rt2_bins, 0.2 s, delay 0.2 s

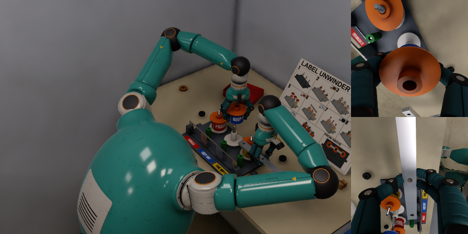R 388 -134 1002, 1 0 -100, -100 -5 -1, 17, tips 0 -17 144, 12 17 146, -12 17 146. L 456 112 996, 0 0 -100, 87 -49 0, 49, tips 0 35 145, 12 -31 147, -12 -30 146. Base. Camera -437 -959 2104, 39 68 -63, 86 -51 -2

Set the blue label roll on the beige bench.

0 128 128 128 128 128 128 251 128 128 128 128 128 128 128 128 128 153 129 122 127 128 112 187 128 129 128 128 127 128 128 127 128 128 128 128
